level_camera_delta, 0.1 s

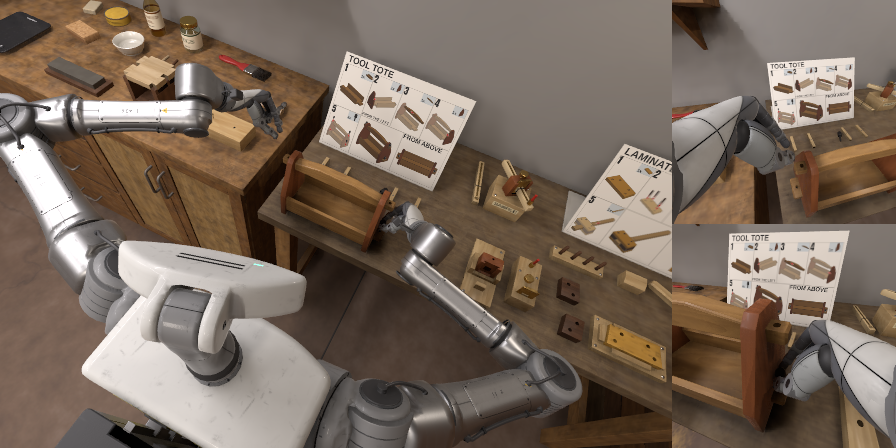R 225 870 574, -50 83 25, 44 0 90, 5, tips 16 35 134, 17 64 135, 7 48 68, -11 47 60. L -83 698 723, 52 83 -21, -37 0 -93, 0, tips 17 -39 134, 17 -63 136, 7 -47 80, -11 -43 72. Base. Camera 1815, 9 84 54, 99 -10 0

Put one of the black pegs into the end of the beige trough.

R500500499500500500495t503511497i502489496m500499501r500500500 L500500500t500500500i500500500m500500500r500500500 B500500500
